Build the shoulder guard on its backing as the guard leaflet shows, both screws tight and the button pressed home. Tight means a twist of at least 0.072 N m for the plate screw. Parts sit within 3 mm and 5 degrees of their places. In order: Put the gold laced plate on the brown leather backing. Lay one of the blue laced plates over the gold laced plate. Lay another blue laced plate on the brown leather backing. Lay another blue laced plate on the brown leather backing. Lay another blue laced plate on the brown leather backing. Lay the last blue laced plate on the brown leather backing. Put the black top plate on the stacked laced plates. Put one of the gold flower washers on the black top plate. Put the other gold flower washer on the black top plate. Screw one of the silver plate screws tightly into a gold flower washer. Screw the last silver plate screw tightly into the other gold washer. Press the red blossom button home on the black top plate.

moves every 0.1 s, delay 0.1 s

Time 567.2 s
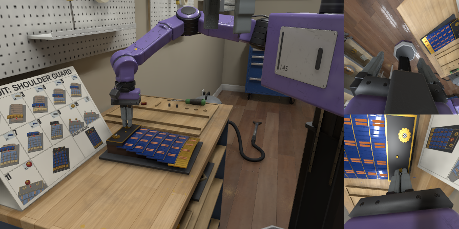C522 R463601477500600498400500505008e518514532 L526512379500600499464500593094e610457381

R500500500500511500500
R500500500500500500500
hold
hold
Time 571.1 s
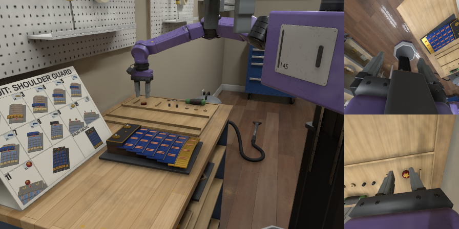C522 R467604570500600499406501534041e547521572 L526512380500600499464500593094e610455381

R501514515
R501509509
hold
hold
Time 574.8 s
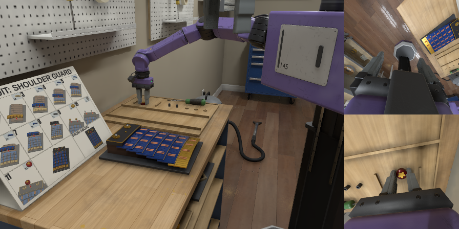C522 R467614577500600499406500534029e542522569 L526512380500600499464500593094e610455381

R501466490
R501467476
R501472463
R500480455500499500500
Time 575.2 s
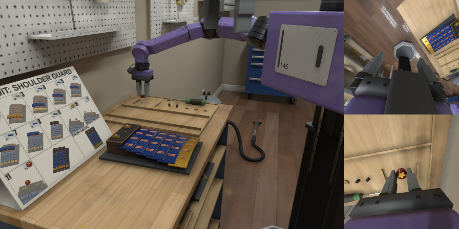C522 R467603574499600499406500534029e547521572 L526512380500600499464500593094e610455381

R500488454
R500493455
R500494455
R499495454
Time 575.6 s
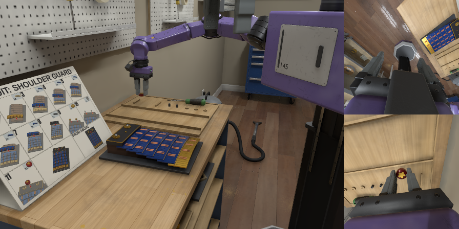C522 R467597558499600499406500534029e547520572 L526512379500600499464500593094e610455381

R498495453
R498496453499499500500
R498496452
R498496452
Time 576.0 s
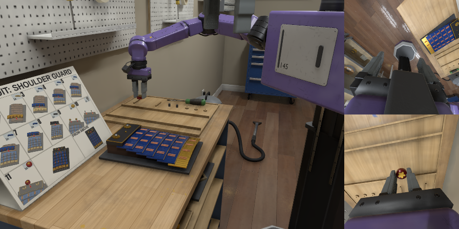C522 R467595541500600499406500533029e543516569 L526512380500600499464500593094e610455381

R497497451500499500500
R497497451
R497498451
R496497451e480495477
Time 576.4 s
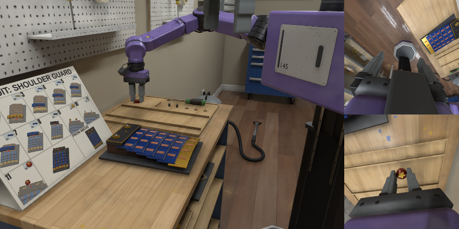C522 R466594524500600499405500532029e536512562 L526512380500600499464501593094e610455381

R496497451
R496498450499499500500
R497498450
R497499450
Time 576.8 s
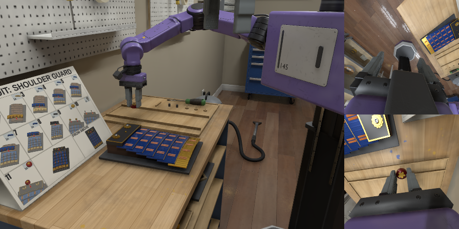C522 R465593506500600499405500532029e528510553 L526512380500600499464500593094e610455381

R497498451
R497498452
R497498452500499500500
R497499450
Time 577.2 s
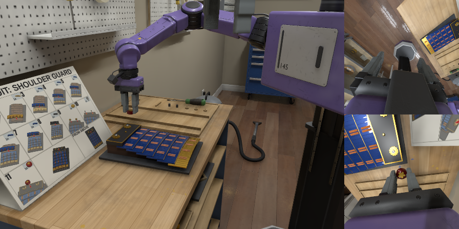C522 R464593489500600499405500531029e522509542 L526512379500600499464500593094e610455381

R498501449
R499505455
R499508465
R499512479
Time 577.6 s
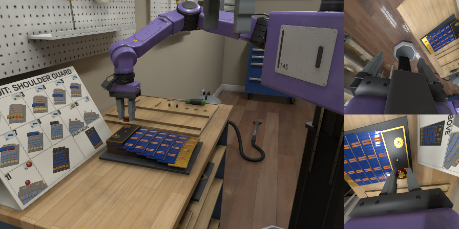C522 R463593471501600499405501531029e517510528 L526512379500600499464500593094e610455381

R499513489
R500511497
hold
hold
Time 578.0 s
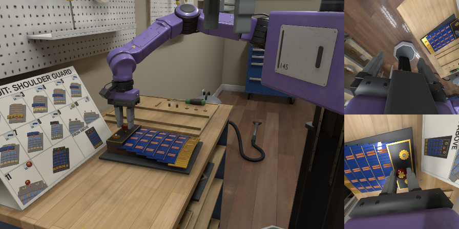C522 R463598466500600499405501531029e515512523 L526512380500600499464500593094e610455381

hold
hold
R500501500
R499503501
R499506501
